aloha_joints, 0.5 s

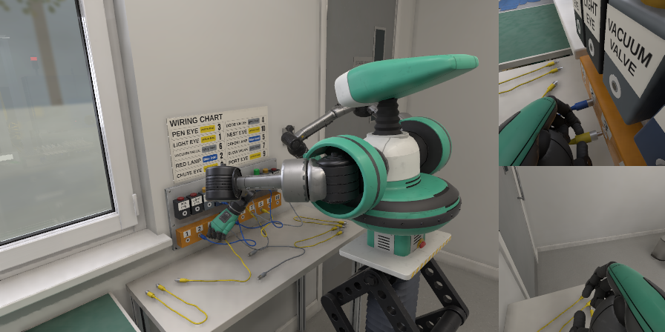R joints 125 24 -124 106 -83 109 25, 448 -197 282, 44 -30 -85, -57 -82 0, 10, tips 17 29 106, 17 65 108, 6 43 74, -10 40 66, -21 39 59. L joints 88 34 -111 88 -128 83 -9, 569 216 83, 47 -11 -88, 9 -98 18, 1, tips 16 -34 106, 18 -57 108, 6 -45 63, -10 -43 56, -22 -42 51. Torso joints 314. Base. Camera -371 810 666, 74 -61 -27, -65 -76 -5
[1.533, 0.601, -1.933, 1.544, -2.227, 1.456, -0.151, 0.01, 0.016, -0.034, 0.106, 0.018, -0.057, 0.108, 0.006, -0.045, 0.063, -0.010, -0.043, 0.056, -0.022, -0.042, 0.051, 2.179, 0.414, -2.165, 1.849, -1.450, 1.904, 0.428, 0.11, 0.017, 0.029, 0.106, 0.017, 0.065, 0.108, 0.006, 0.043, 0.074, -0.010, 0.040, 0.066, -0.021, 0.039, 0.059, 0.314, 0.000, 0.000, 0.000]

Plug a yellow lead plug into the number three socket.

[1.529, 0.586, -1.930, 1.512, -2.223, 1.447, -0.165, 0.00, 0.018, -0.048, 0.099, 0.021, -0.043, 0.100, 0.006, -0.045, 0.064, -0.010, -0.043, 0.056, -0.021, -0.042, 0.051, 2.178, 0.413, -2.165, 1.847, -1.450, 1.904, 0.427, 0.11, 0.017, 0.029, 0.107, 0.017, 0.066, 0.108, 0.006, 0.044, 0.074, -0.010, 0.040, 0.066, -0.021, 0.040, 0.059, 0.314, 0.000, 0.000, 0.000]
